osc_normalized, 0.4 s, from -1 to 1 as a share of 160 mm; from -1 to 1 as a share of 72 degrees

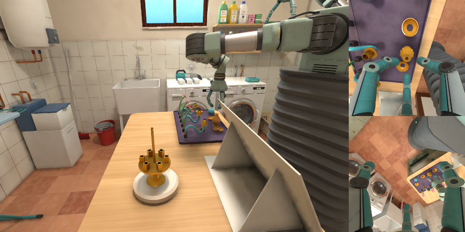R 362 -126 571, 0 0 -100, 0 100 0, 142, tips 0 -82 147, 71 41 147, -71 41 147. L 434 230 133, 0 0 -100, 23 -97 0, 43, tips 0 33 146, 24 -14 145, -24 -14 145. Base. Camera -266 885 452, 82 -44 -38, -48 -88 -2

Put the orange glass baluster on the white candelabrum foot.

[0.000, 0.000, 0.000, 0.000, 0.000, 0.000, -1.00, 0.000, 0.000, 0.000, 0.000, 0.000, 0.000, 0.000, 0.000, 0.000, 0.003, 0.003, -0.027, 0.000, 0.000, 0.000, 0.30, 0.000, 0.024, 0.011, 0.062, -0.033, 0.021, -0.062, -0.033, 0.021, 0.000, 0.000, 0.000]
